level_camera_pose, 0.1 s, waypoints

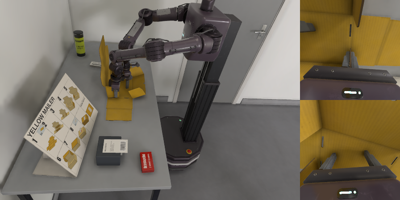R -93 840 1162, 0 100 0, 42 0 -91, 90. L -135 827 1000, -1 100 0, 5 0 -100, 3. Base. Camera 855, 7 64 76, 99 -11 0
R477710540500600500542500409090 L466707500499600500505500400003 B500500500

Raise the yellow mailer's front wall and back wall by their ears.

R477713541501600500543500410090 L468711500500600500504500400005
